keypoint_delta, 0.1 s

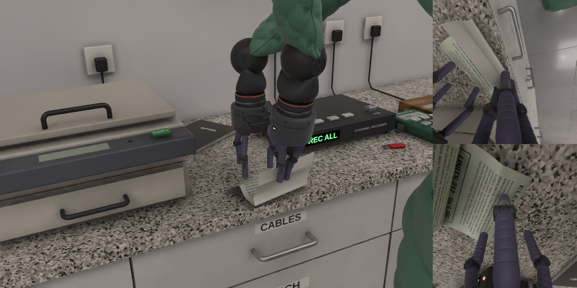R 61 411 872, 1 100 0, -99 1 -11, 70. L 114 384 768, -11 98 18, 54 21 -82, 6. Camera 454, -2 38 93, 100 4 0

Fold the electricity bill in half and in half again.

R504519495500501500500501499 L500500500502501497497499504
